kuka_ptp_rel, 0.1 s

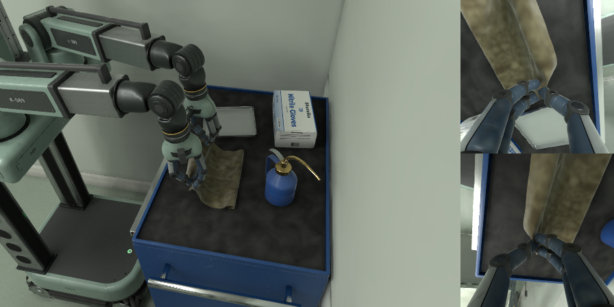R joints 7 98 116 1 -89 -27, 613 -232 72, 15 0 -99, 93 35 14, 0, tips 0 -7 146, 12 4 148, -12 6 148. L joints -24 97 160 -3 -89 4, 612 -66 68, 15 0 -99, -93 34 -14, 0, tips 0 9 146, 12 -4 147, -12 -2 147. Torso joints 692. Camera 821 -793 733, -14 71 -69, 98 19 0

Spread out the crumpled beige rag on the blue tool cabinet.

R: PTP_REL {A1 -0.08, A2 1.31, A3 4.8, A4 0.17, A5 1.03, A6 0.09}
L: PTP_REL {A1 0.09, A2 1.08, A3 4.5, A4 -1.02, A5 1.21, A6 -0.14}
